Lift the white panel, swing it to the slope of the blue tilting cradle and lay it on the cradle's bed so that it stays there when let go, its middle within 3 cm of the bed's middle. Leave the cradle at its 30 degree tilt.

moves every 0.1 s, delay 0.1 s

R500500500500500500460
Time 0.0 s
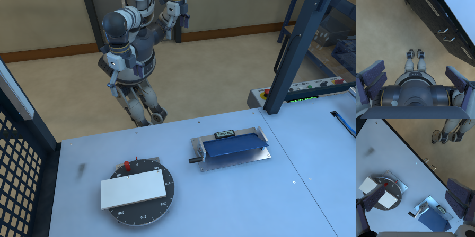C548 R457642415500600500554500584120e458611477 L502639504500600500446500416120e513610564

R503504494499505497460
R509510485498513493460
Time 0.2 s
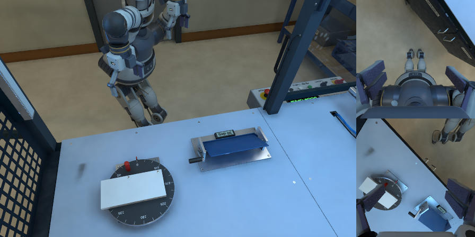C548 R458643414501600499556500583120e458611477 L502639504500600500446500416120e513610564

R514516476498521489500
R517519470497526486500
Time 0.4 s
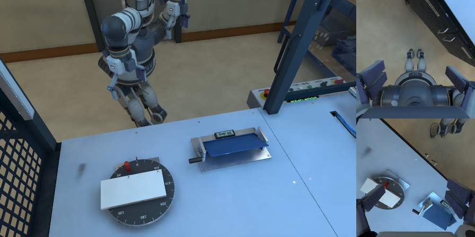C548 R461646409508600498567496574114e458612474 L502639504500600500446500416120e513610564

R518521467496530484460
R519522466495531484460e509509491
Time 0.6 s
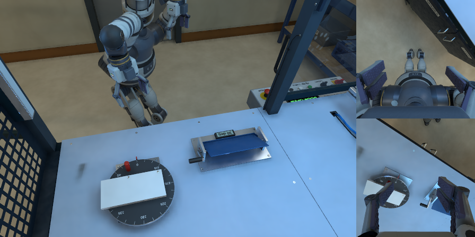C548 R464650403518598493580490559080e459614471 L502639504500600500446500416120e513610564

R520522465495531484460e516514491
R520522465495530484460e519517491
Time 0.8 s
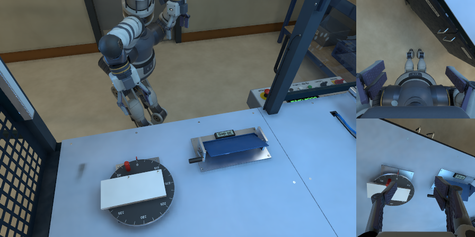C548 R468655396526596486590482540077e462616469 L502639504500600500446500416120e513611564

R519521465495531483460e518516494
R519522466495531483463
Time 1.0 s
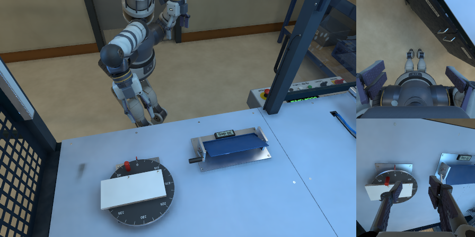C548 R472660388532592477594472520039e465620467 L502639504500600500446500416120e513610564

R518520466495531484500
R518521466496531484500
